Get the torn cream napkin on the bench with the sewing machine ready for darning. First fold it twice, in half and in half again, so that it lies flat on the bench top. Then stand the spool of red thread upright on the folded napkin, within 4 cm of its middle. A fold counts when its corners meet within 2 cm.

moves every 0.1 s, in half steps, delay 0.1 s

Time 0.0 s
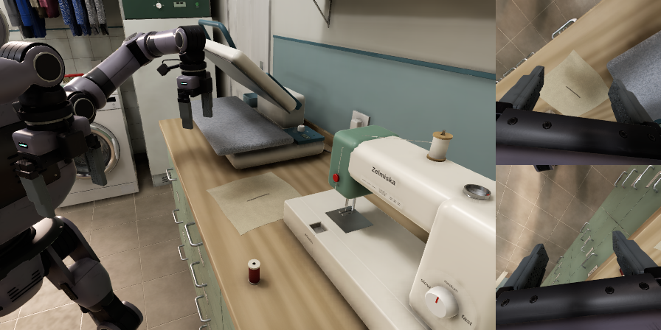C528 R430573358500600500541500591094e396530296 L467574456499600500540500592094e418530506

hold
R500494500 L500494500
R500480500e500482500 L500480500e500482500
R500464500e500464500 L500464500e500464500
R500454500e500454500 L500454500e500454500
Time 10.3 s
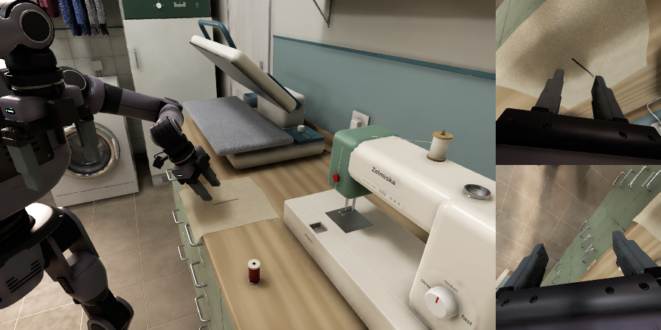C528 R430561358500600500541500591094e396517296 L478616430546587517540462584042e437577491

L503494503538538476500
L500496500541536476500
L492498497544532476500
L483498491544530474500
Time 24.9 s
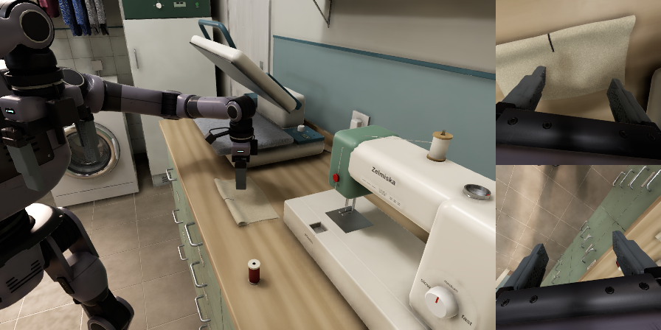C528 R430561358500600500541500591094e396518296 L497616446499600504497496600090e442571489

L496518467494446497500
L497520466497468497500
L497520466499488499500
L497512477
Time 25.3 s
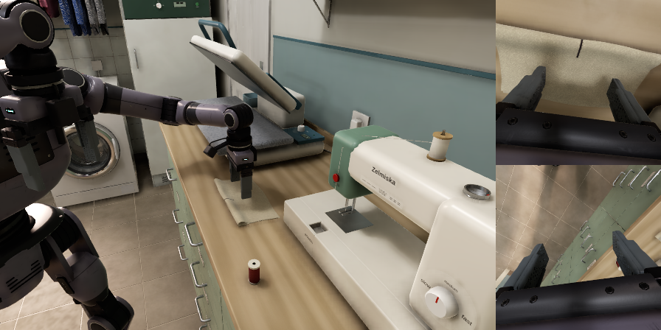C528 R430561358500600500541500591094e396518296 L497620438500600500466500594090e443575486

L499504493
hold
hold
L500502500
L500506500
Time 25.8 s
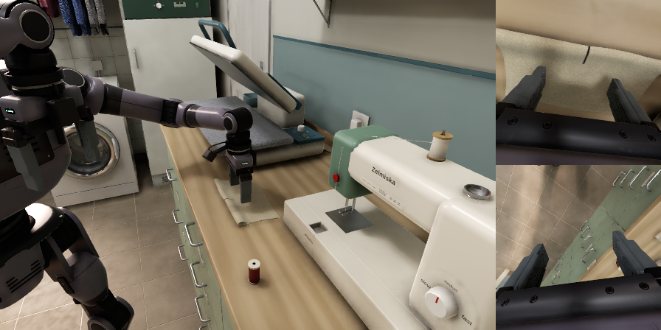C528 R430561358500600500541500591094e396518296 L496621436500600500466500594090e443576485

L501510501
L501512501
L500512500
L499512499
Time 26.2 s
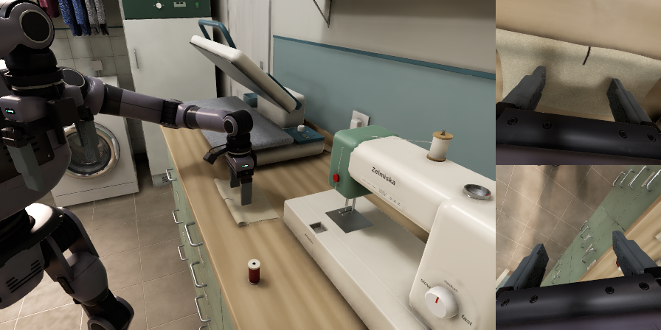C528 R430561358500600500541500591094e396518296 L496623437500600500466500594090e443577485

L500510500
L500510500
L500512500
L500512500
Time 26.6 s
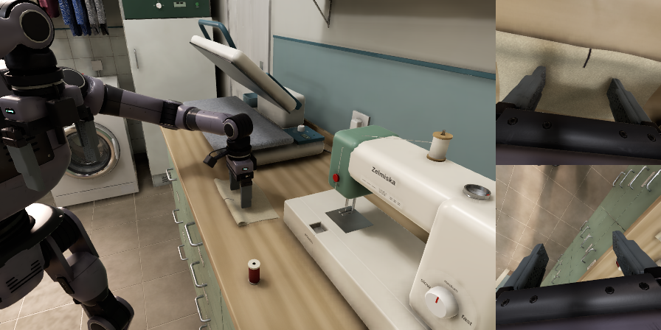C528 R430561358500600500541500591094e396518296 L496625436500600500466500594090e443577485

L500510500
L500510500
L499512501
L500500500
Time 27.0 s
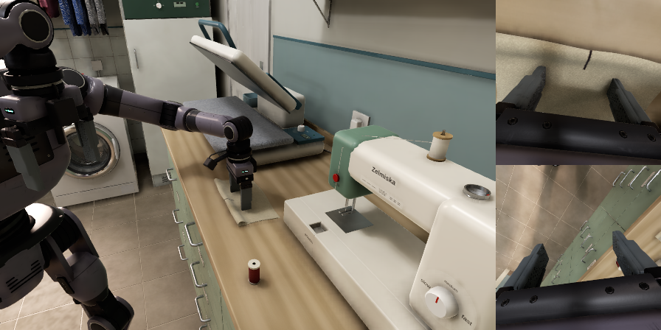C528 R429561358500600500541500591094e396518296 L496627436500600500466500594090e442578485

hold
hold
hold
hold
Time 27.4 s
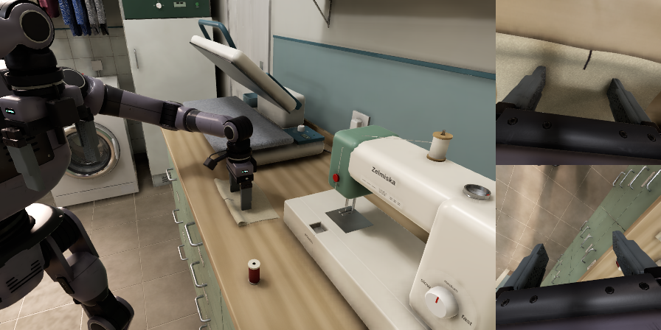C528 R430561358500600500541500591094e396518296 L496627436500600500466500594090e442578485

hold
L499504501
L499506501
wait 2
L500508500
L500510500
L497512500501506501500
L494512500501516501500
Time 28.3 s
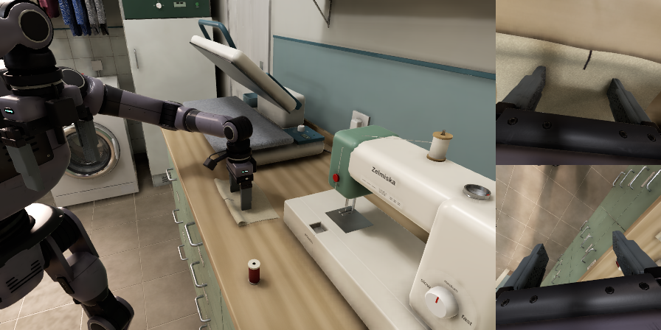C528 R429561358500600500541500591094e396518296 L496627436500600500466500594090e442578485

L492514500500526503500
L489514500500532503500
L487514501500534500500
L487514501500536500500
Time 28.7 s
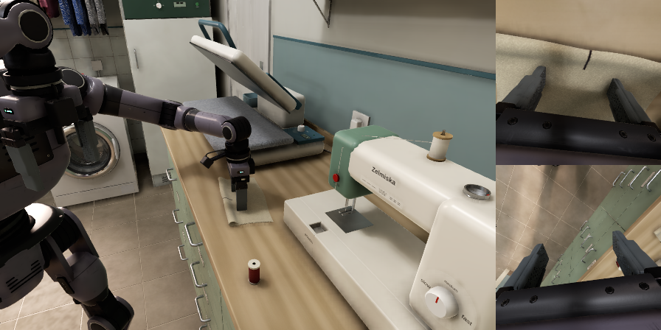C528 R429561358500600500541500591094e396518296 L495627436500600500484500599090e442578485

L489514500500536503500
L489514500500536503500
L489514500501536501500
L489514500500536500500
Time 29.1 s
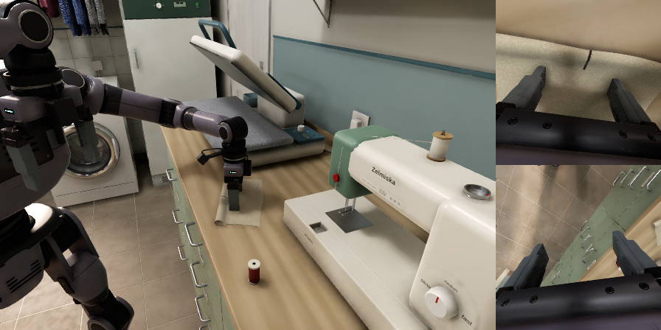C528 R429561358500600500541500591094e396518296 L493627436500600500509500600090e441577487

L489514500500536503500
L489514500500536503500
L490514498500536503500
L489514497501536501500
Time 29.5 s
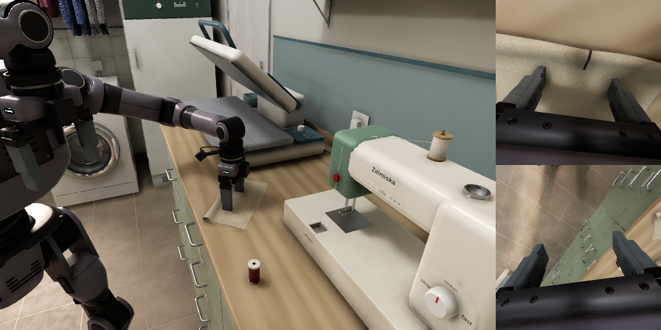C528 R429561358500600500541500591094e396518296 L491627436500600500537500593090e441576488

L489514497500536500500
L489514500500536503500
L489514500500536503500
L490514498501536501500
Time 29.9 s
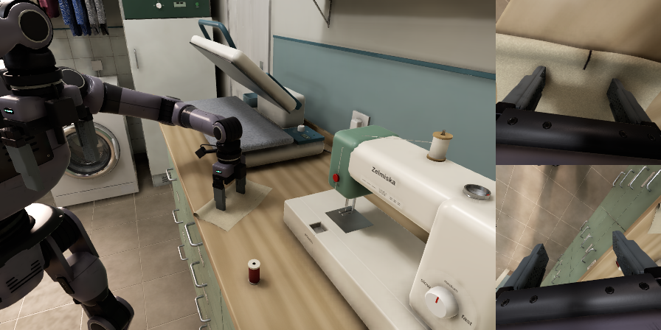C528 R429561358500600500541500591094e396518296 L489627436500600500556500583090e440575489

L489514497501536501500
L487514498500536503500
L489514500500536503500
L490514498500536500500
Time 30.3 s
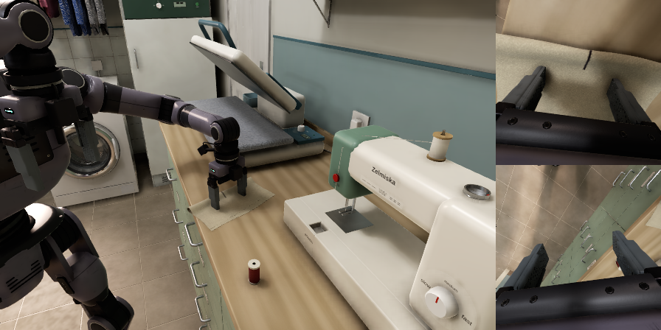C528 R429561358500600500541500591094e396518296 L488627435500600500575500566090e440575490

L489514497500538500500
L487514498500536503500
L487514498501532501500
L484514496501526501500
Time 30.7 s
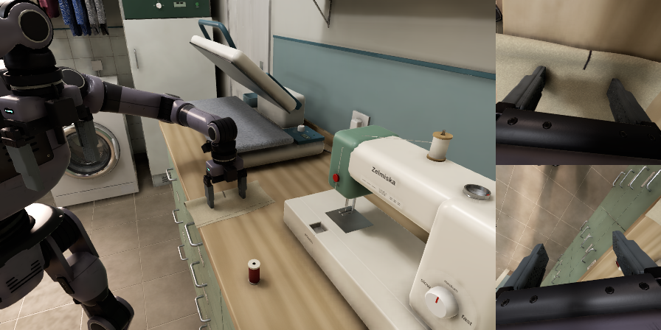C528 R429561358500600500541500591094e396518296 L486627435500600500590500543090e440574491

L484514496501518501500
hold
hold
hold
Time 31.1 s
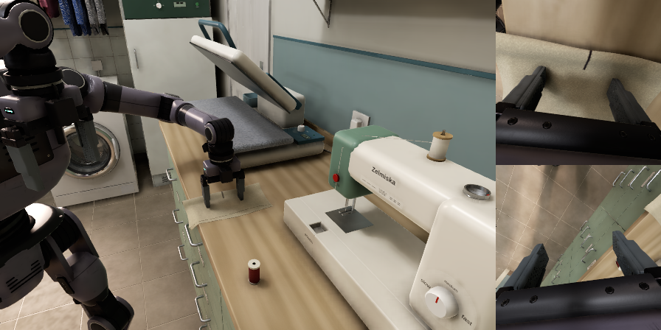C528 R429561358500600500541500591094e396518296 L485627434500600500593500536090e439574491

hold
L496488499506502492500
L497466497509502483500
L501468499506500486500e497496506
L500486500501500493500e494510500
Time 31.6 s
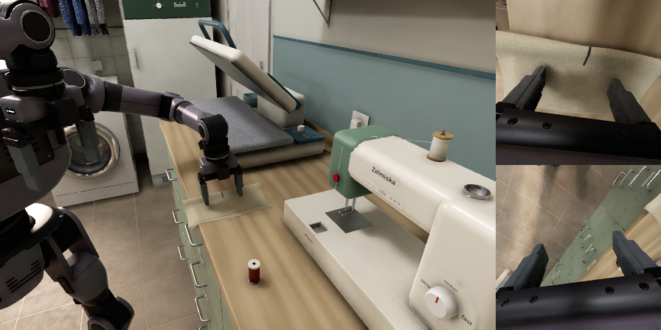C528 R429561358500600500541500591094e396518296 L484622434508600504593491535090e439573492

L500500500501502499460e494522494
L496492493506500486460e497510497
L486478480514500466460
L480470474520500452500
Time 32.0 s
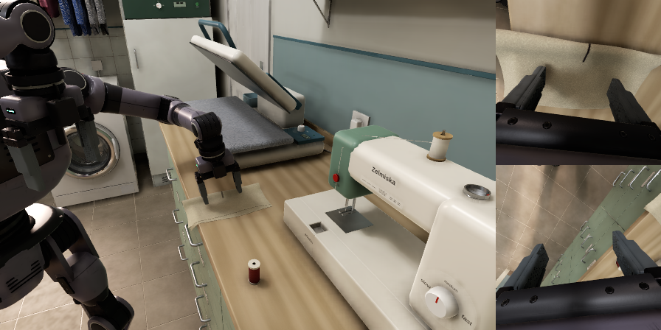C528 R430561358500600500541500591094e396518296 L484621433517598507592482535085e438575491

L480474477522502448473
L487482484522502445500
L493488490520500446500
L490492493522500445500
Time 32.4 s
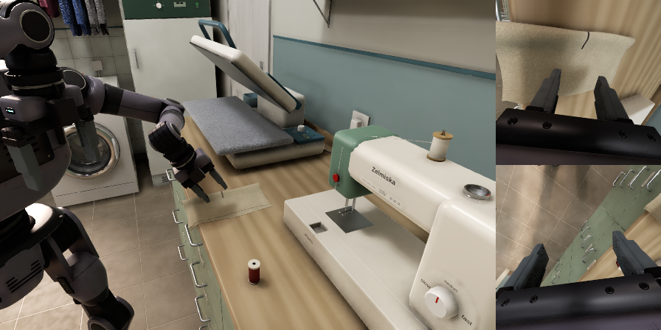C528 R430561358500600500541500591094e396518296 L480615428558579522574438528042e439579488

L483494491523500446500
L479496479516504456500e471572467
L479496481509504472500e427606471
L477500500507498485500e414596481
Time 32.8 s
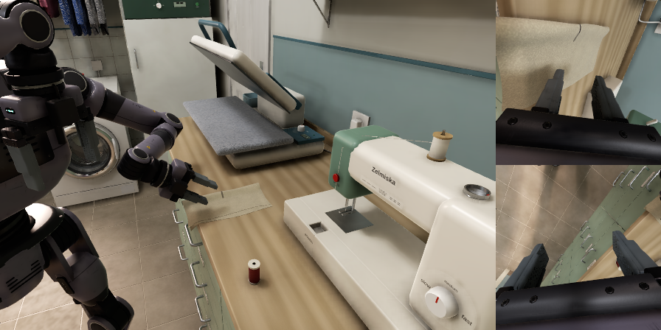C528 R430561358500600500541500591094e396518296 L476614425578556528552417519042e437588483

L482502507509496489500e442554487
L483500500506498489500e468530490
L483500494506500489500e473524490
L482502493506500489500e475524488
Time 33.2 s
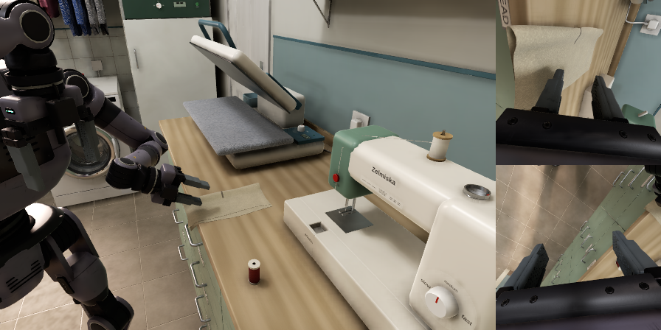C528 R430561358500600500541500591094e396518296 L472614425582548531545412517042e424602479

L480502491506500489500e476520490
L469504488507500485500e468526487
L445508478510502473500e444538480
L435526477512502472500e422542478
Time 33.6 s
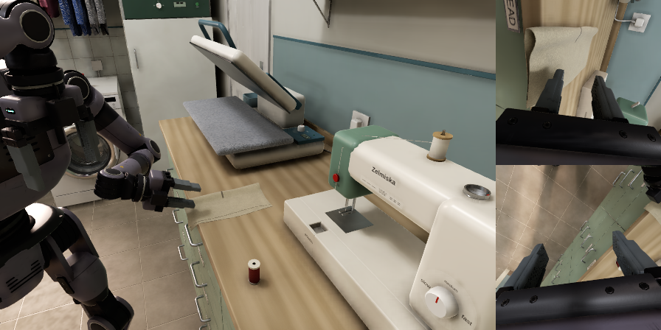C528 R430561358500600500541500591094e396518296 L464615422588534534532406511042e414610475

L449552483509500477500e417534484
L472566491504500487500e427522491
L489560497e445514495
L496544499e463508497
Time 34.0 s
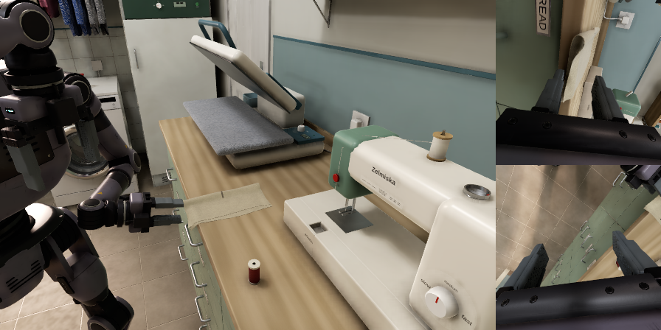C528 R430561358500600500541500591094e396518296 L457627420591522535521403508042e399615473

L500520500
hold
hold
L500500500
L507500501
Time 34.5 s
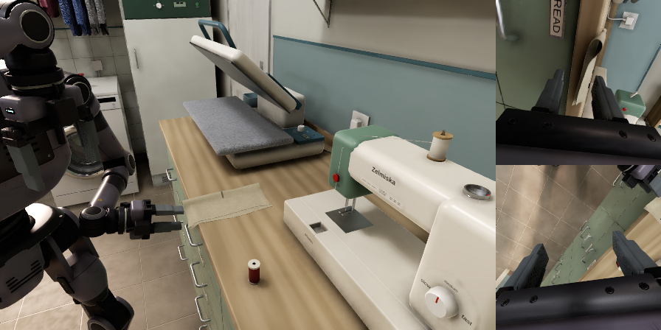C528 R430561358500600500541500591094e396518296 L457630420591523535521403508042e397615473

L520500506e490502501
L530500510501500499500e487502501
L530502510e499498501
L524494507
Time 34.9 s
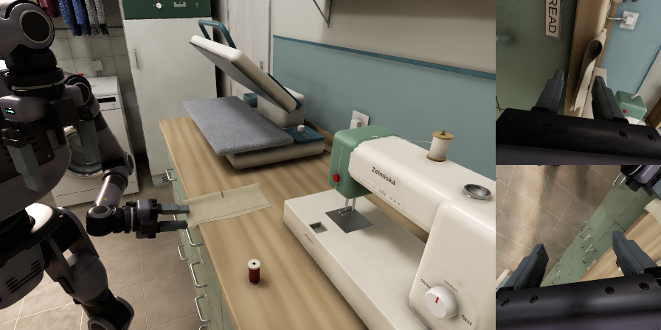C528 R430561358500600500541500591094e396518296 L461630421591522535521402507042e395616473

L514482503
L503476500
L500482500
L500486500
